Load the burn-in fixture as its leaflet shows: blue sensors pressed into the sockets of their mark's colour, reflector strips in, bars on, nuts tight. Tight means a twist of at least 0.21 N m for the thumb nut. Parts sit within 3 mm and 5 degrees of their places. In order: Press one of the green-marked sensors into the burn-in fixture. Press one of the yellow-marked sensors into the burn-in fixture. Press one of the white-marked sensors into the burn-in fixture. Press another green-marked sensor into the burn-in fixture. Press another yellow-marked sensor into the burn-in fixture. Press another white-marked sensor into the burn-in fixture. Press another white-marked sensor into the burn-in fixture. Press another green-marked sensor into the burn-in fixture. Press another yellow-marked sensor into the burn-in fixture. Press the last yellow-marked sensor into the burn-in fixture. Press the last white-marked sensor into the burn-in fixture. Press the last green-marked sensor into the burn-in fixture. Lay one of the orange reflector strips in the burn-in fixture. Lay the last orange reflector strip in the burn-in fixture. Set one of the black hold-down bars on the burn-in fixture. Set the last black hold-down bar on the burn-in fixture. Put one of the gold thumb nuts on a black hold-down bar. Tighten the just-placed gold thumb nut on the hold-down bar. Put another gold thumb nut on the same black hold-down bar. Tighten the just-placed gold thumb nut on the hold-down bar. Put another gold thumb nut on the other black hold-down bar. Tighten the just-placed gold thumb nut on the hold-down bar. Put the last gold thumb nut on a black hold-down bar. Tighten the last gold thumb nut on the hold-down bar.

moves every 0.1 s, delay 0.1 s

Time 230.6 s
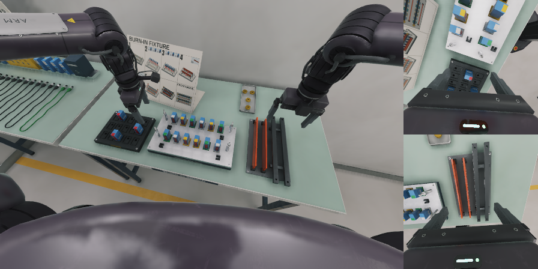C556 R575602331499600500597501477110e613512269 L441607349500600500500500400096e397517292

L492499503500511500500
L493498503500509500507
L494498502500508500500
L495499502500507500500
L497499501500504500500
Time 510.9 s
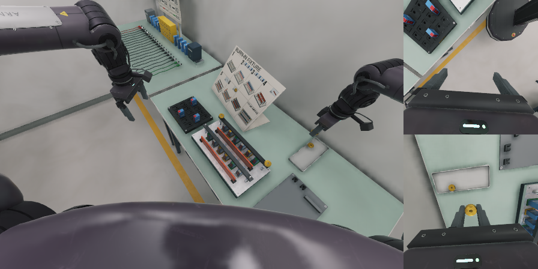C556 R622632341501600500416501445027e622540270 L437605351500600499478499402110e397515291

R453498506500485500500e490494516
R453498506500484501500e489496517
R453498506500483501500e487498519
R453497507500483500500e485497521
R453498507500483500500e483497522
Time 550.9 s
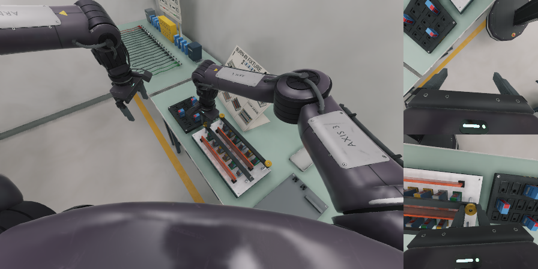C556 R505645361501600499435501576027e552551309 L437605351501600499478499402110e398515290

R501500498500543500500e496503499
R501500498500543500500e496503499
R501500498500542500500e495501500
R501500498500542500500e495501500
R501500498500543500500e496502500
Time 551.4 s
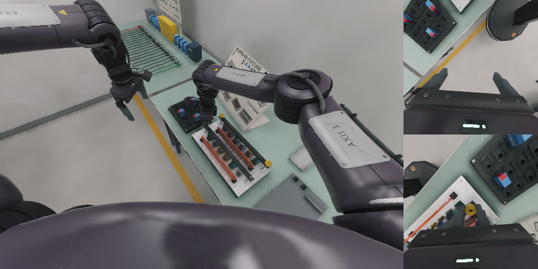C556 R505645361500600499512501599027e552551309 L437604351501600499478499402110e398515290

R501500498501543500500e497503500
R501500498501543500500e497503500
R501500498500543501500e497501500
R501500498500543500500e495502500
R501499498500542500500e495501501
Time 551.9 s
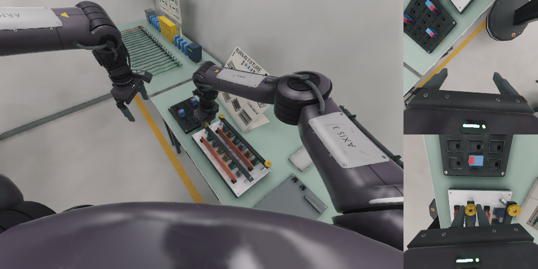C556 R505646361499600500581501558027e553552309 L437606351501600499478499402110e398516291

R501499498500541500500e496504500
R501499498500533501500e497506500
R501499498500522501500e497506500
R501499498500512500500
hold
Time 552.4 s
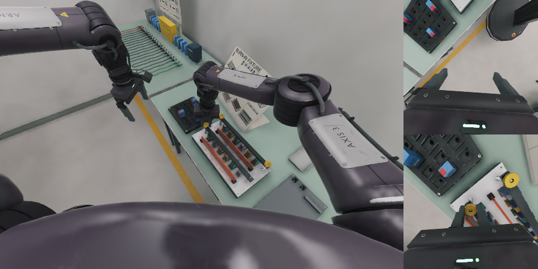C556 R505646360499600500600501496027e553554309 L437606351501600499478499402110e398516290

hold
hold
R501499498500499500510
hold
hold
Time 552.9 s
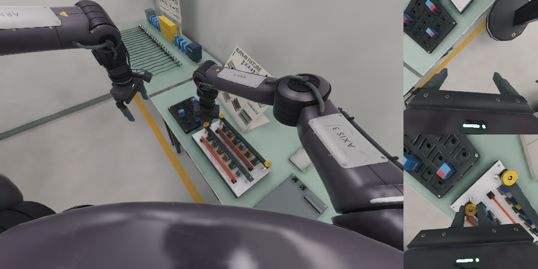C556 R505646361500600500600500493027e553553309 L437605351501600499478499402110e398515290

hold
hold
hold
R502499499500499500500
R502499499500492501500
R501500498500483501500
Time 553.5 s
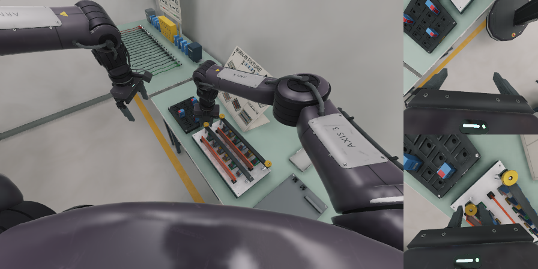C556 R505646361500600500600500494037e553553309 L437605351501600499478499402110e398515290

R501500498500472500500
R501499497501462500500
R501498498501459500500
R502499498500458500500e492490500
R501499498500458500500
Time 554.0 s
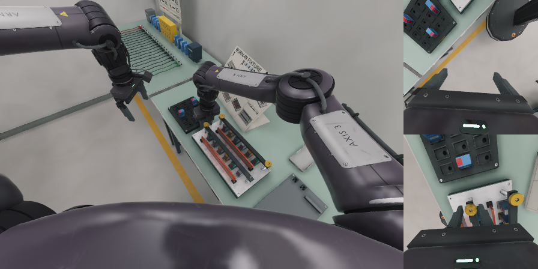C556 R505646361499600500587501549037e553550309 L437605351501600499478499402110e398515290

R501499498500458500500
R502499498500458500500
R501499498500458500500
R501499498500458500500
R501499498500458500500
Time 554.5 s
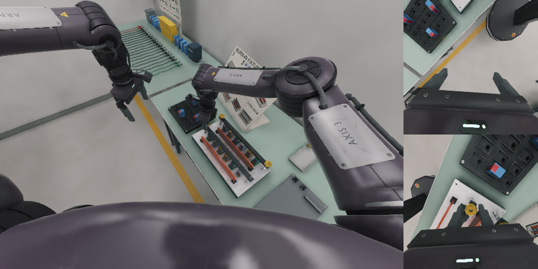C556 R505646361500600499524501597037e551545309 L437606351501600499478499402110e398516290

R501499498500458500500e495500500
R501499498500458500500e498505501
R502499499500459500500e497503501
R502499499500458500500e496501501
R501500499500458500500e497504501
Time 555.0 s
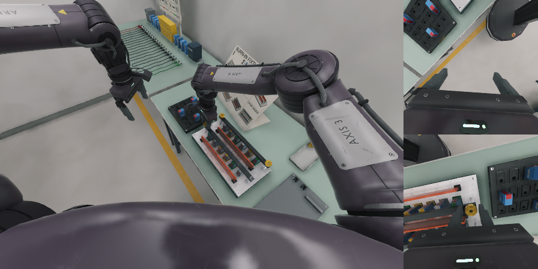C556 R505645361501600499446501584037e550542308 L437604351501600499478499402110e398515290

R501500498500458500500e497504501
R501499499500458500500e497501501
R502499499500458501500e497501500
R502500498500458500500e497503501
R502499499500458500500e495502500
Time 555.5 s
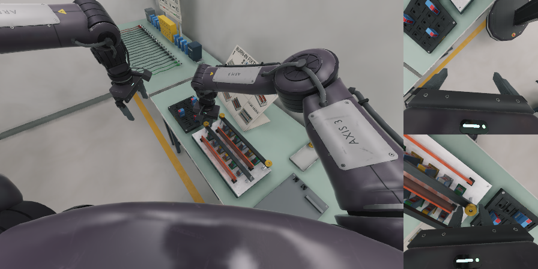C556 R505645361501600499402501519037e550542308 L437604351501600499478499402110e398515290

R501500497500457500500e497503500
R500499498500458500500e497502501
R501498499500458500500e497502501
R501499499500458500500e498503501
R502499498500458500500e497502500
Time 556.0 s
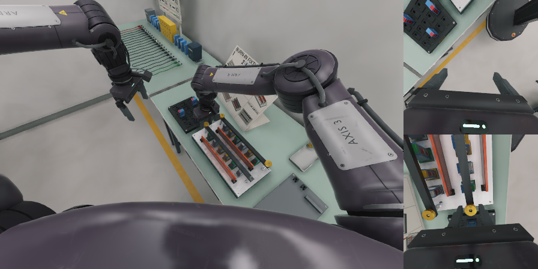C556 R505645361501600500424501435037e550542308 L437605351501600499478499402110e398516290

R502499498500458500500e497502500
R501499499500458501500e497502500
R501500498500458500500e497504500
R501499499500458500500e496502500
R501500497500457500500e497502500
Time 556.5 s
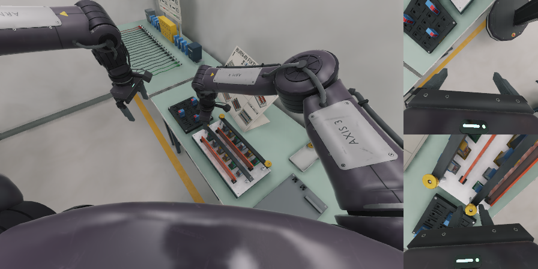C556 R505645361500600501494501400037e550542308 L437605351501600499478499402110e398515290

R501498498500457500500e496498500
R501499499500460500500
R501499499500468500500
R501499499500478500500
R501499498500489500500
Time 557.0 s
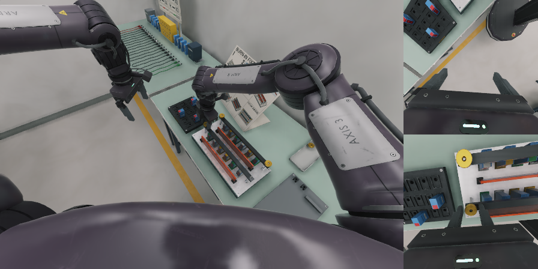C556 R505645361500600501558501418037e549539308 L437605351501600499478499402110e398515290

hold
R501499498
hold
hold
hold
R501499498500500500497
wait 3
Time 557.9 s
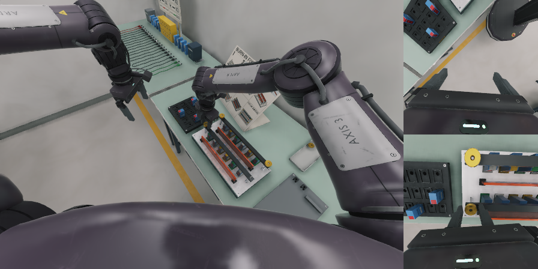C556 R505645361500600500565500424037e548539308 L437605351501600499478499402110e398515290

hold
R501500498500500501497
hold
R502499498500500500497
hold
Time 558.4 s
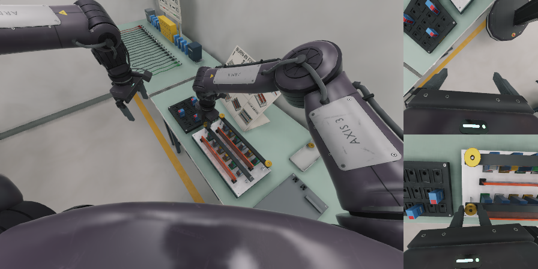C556 R505645360499600500566501424028e549539308 L437605351501600499478499402110e398515290

R501499498500500500497
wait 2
R501499498500501500500
R501499498500508500500
R501499498500517500500
R501499498500528500500
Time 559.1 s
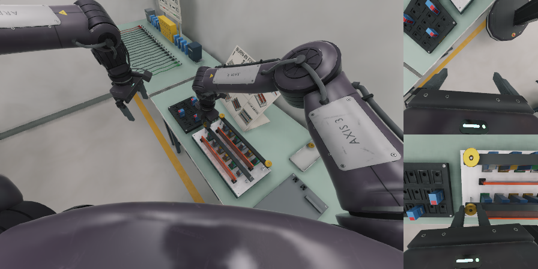C556 R505645360500600500562500421028e548539308 L437605351501600499478499402110e398515290

R501500498500538500500
R501499498500542500500
R502499498500542500500
R502499498500542500500
R502500498500542500500
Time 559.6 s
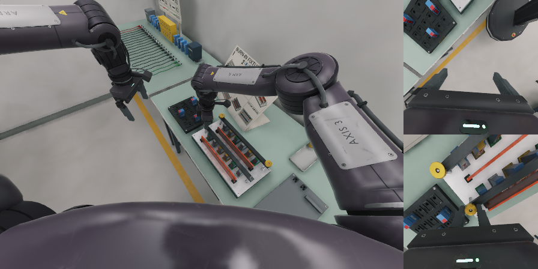C556 R505645360500600500497500400028e550544308 L437605351501600499478499402110e398515290

R501500498500542500500
R501500498500543500500
R501500498501542500500
R501500498501542500500
R501499498500542500500e496505499
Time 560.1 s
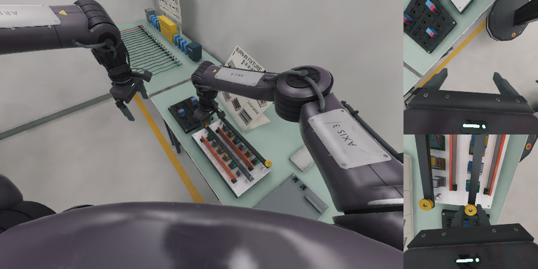C556 R505645361501600500425501433028e552550309 L437605351501600499478499402110e398515290

R501499498500542501500e495503499 Le503500503
R501499498500542500500e495502499
R501500497500542500500e495500499 Le503498504
R501500497500542500500e496503498
R501499498500542500500e495502499
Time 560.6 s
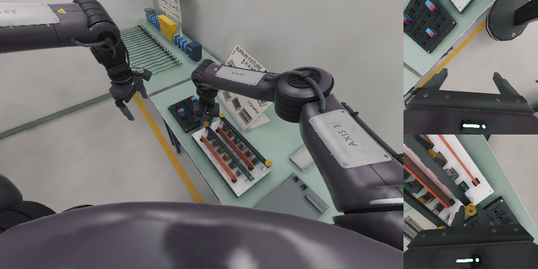C556 R505646361501600500401501516028e552551309 L437605351501600499478499402110e398515290

R501499498500542500500e495502500
R501499498500542500500e495501500
R501499498500542500500e495501500
R501499497500542500500e496502500
R501499498500542500500e496503500
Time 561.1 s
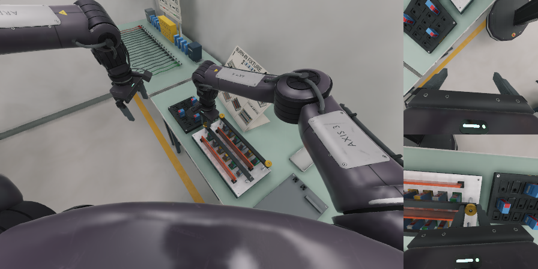C556 R505645361500600499438501578028e552551309 L437605351501600499478499402110e398515290

R502499498500542500500e496502500
R502499498500542500500e495500500
R502499498500543500500e496502499
R502499498500543500500e496503500
R502499498500542500500e496502500
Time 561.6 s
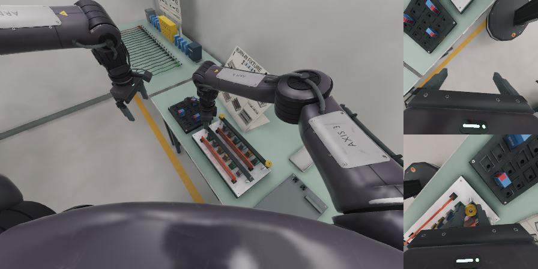C556 R505646361500600499514501599027e553552309 L437605351501600499478499402110e398515290

R502499497500542500500e496501500
R502499497500542500500e496500500
R502499497500542500500e496502500
R501499497500541500500e495504501
R501499498500531500500e494501500
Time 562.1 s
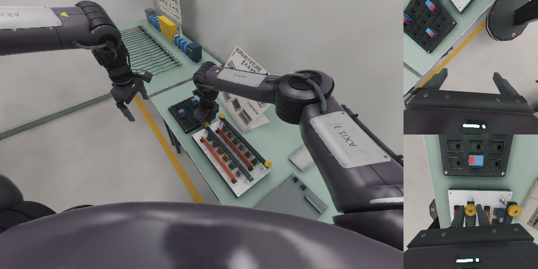C556 R505646361499600500581500558028e553552309 L437605351501600499478499402110e398515290

R501499498500520500500e494501500
R501499498500515500500
R501499498500514500500
R501499498500514500500e495501500
R501499498500495500500e496500499
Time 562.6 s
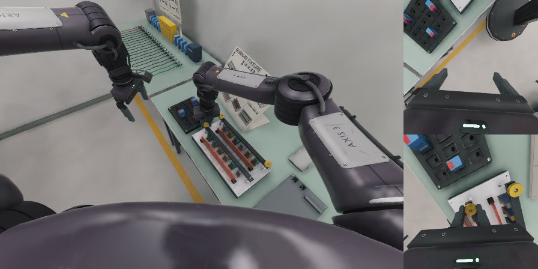C556 R505646360500600500598500520028e553553309 L437606351501600499478499402110e398516290

Re495502499
hold
hold
hold
R501499498500500500490
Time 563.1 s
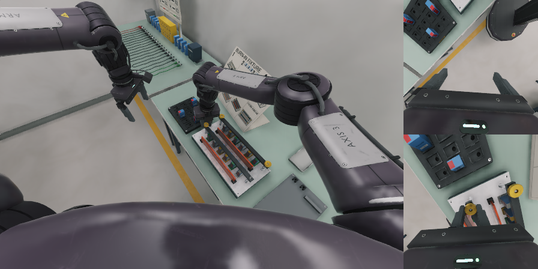C556 R505647360500600500597500524027e553553309 L437606351501600499478499402110e398516290

R501499498500500500490
R501499498500500500490
hold
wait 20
R501499498500503500500
R501499498500509500500
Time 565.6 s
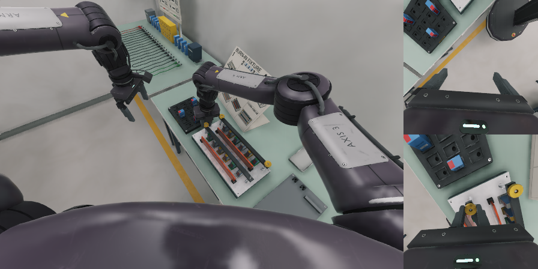C556 R505647360500600500597500524027e553553309 L437606351501600499478499402110e398516290

R501499498501514500500
R501499498501514501500
R501499498500510501500
R501499498500507500500
R501499498500506500500
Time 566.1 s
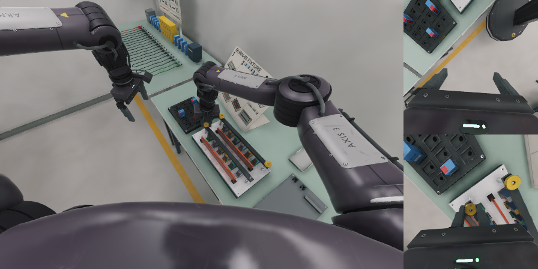C556 R505647360500600500600500505027e553554308 L437606351501600499478499402110e398516290

R501499498500499500500
hold
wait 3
R501499498500500500515
hold
hold
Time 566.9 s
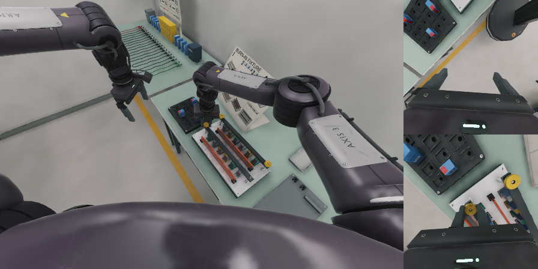C556 R505647360500600500600500504027e553554309 L437606351501600499478499402110e398516290

hold
hold
hold
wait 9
R502499498500499500500
hold
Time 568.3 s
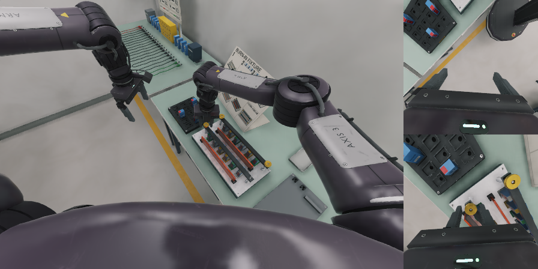C556 R505647360500600500600500504042e553554309 L437606351501600499478499402110e398516290

R501499499500499500500
hold
R501499498
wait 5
R501499498500500500492
hold
hold
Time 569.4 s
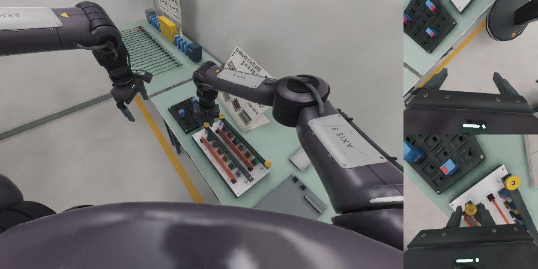C556 R505646360500600500600500506042e553554309 L437606351501600499478499402110e398516290

hold
R502499498501500500492
hold
R501499498500500500492
hold
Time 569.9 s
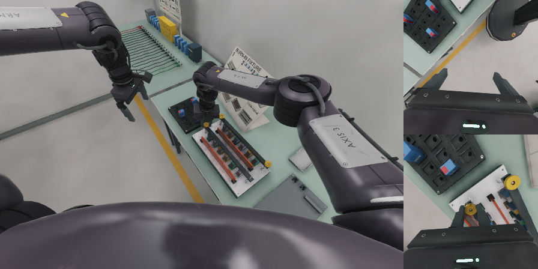C556 R505646360500600501600500506027e553554309 L437606351501600499478499402110e398516290

R501499498500500500492
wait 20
R501499498500502501500
R501499498500506501500
R501499498500509500500
R501499498500509500500
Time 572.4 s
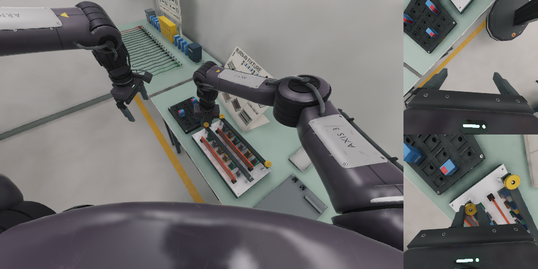C556 R505646360500600500600500503027e553554308 L437606351501600499478499402110e398516290

R501499498500507500500
R501499498500505500500
R501499498500504500500
R501499498500504500500
R502499498500504500500
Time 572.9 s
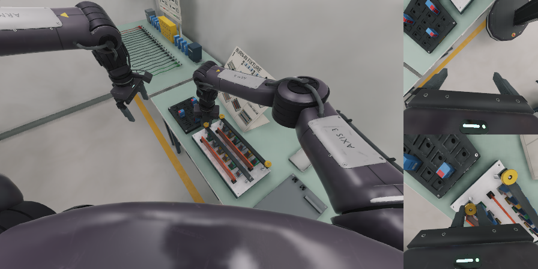C556 R505646360500600500600500493027e553555308 L437606351501600499478499402110e398516290

R502500498501504501500
R502500498501504500500
R502499498500504500500
R501499498500505500500
R501499499500507500500
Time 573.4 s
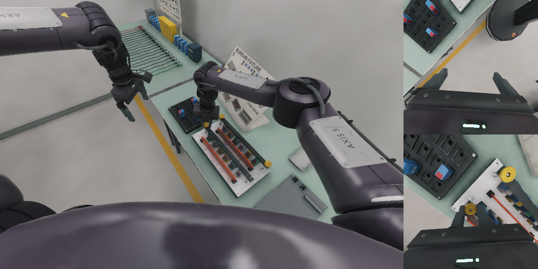C556 R505646360500600501599500487027e554555309 L437606351501600499478499402110e398516290

R501499498500509500500
R502499498500510500500
R502499498500510500500
R502499499500509500500
R502499499500509500500
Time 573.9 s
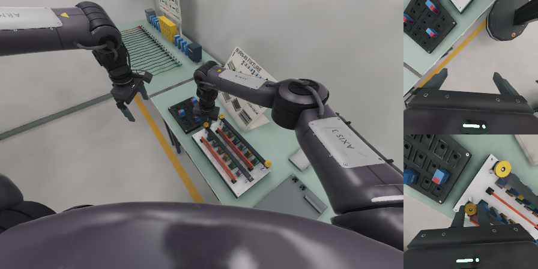C556 R505646360500600500596500471027e554556308 L437606351501600499478499402110e398516290

R502499498500509500500
R502499498500509500500
R501499498500508500500
hold
hold
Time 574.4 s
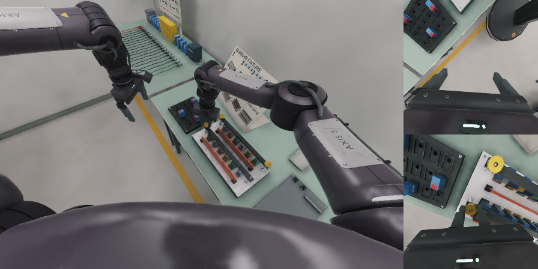C556 R505646360500600500590500456027e553557308 L437606351501600499478499402110e398516290

R501499498500500500515
hold
hold
hold
hold
hold
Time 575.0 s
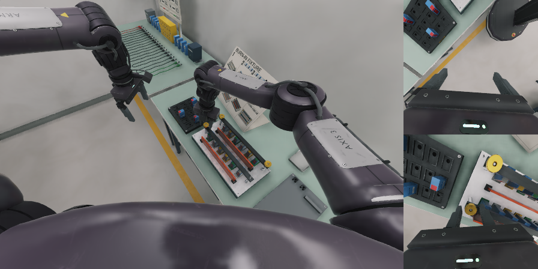C556 R505646360500600500590500456042e553557308 L437606351501600499478499402110e398516290

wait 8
R502499498500494500500
R502499498500482500500
R501499498500474500500
R501499498500471500500
R501499498501470500500
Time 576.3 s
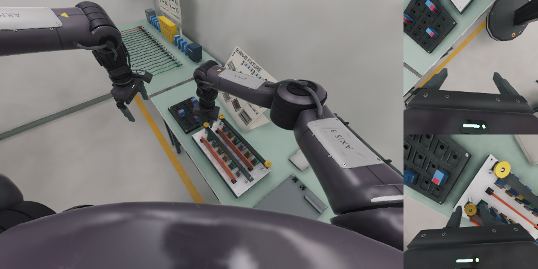C556 R505646360500600500598500478042e553556308 L437606351501600499478499402110e398516290

R502499498500470500500
R502499497500471500500
R501499498500471500500
R501499498500471500500
R501499498500476500500
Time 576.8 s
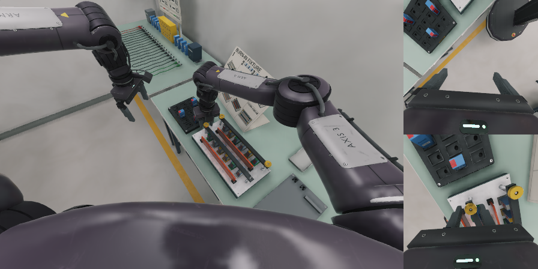C556 R505646360501600500592499540042e553553309 L437606351501600499478499402110e398516290

R501499498500488500500
hold
hold
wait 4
R502499499500500501492
hold
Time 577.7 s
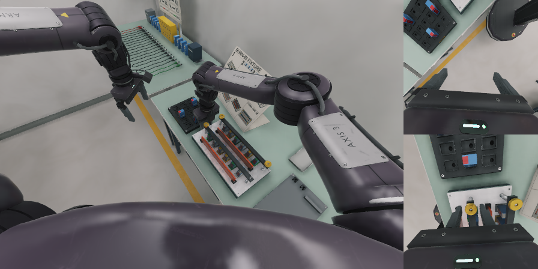C556 R505646360501600500584499554042e553553309 L437606351501600499478499402110e398516290

R502499498500500500500
hold
R501499498
R501499498500500500492
hold
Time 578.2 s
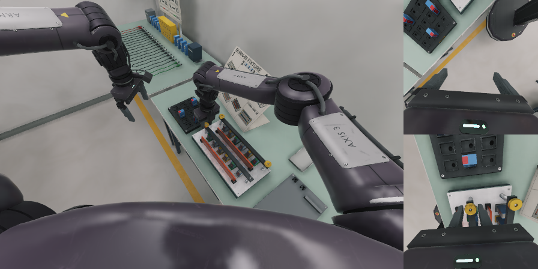C556 R506646361500600500584500554028e553553309 L437606351501600499478499402110e398516290

R501499498500500500492
hold
R501499498500500500492
hold
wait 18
R501499498501504500500
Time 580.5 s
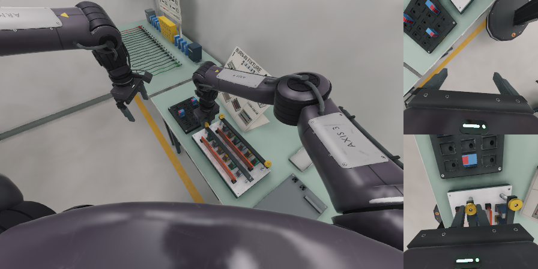C556 R505646360500600500584500554027e553553309 L437606351501600499478499402110e398516290

R501499498501513500500
R502499498500521500500
R501499498500498500500
hold
hold
